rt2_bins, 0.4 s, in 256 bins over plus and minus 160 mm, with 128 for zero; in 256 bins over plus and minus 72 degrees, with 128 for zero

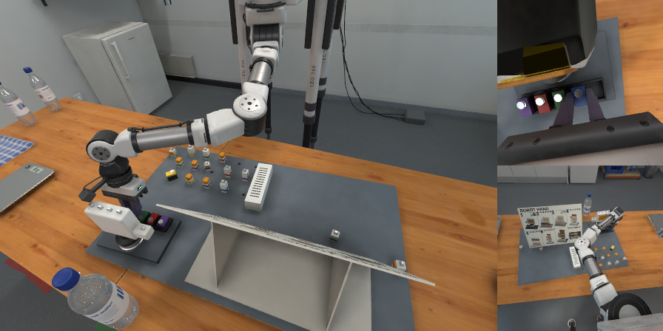R 863 -185 51, 19 3 -98, 14 -99 -1, 23. Base. Camera 1057 318 591, -63 -34 -70, -41 91 -8

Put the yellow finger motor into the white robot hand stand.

0 91 122 159 126 142 107 169 128 128 128
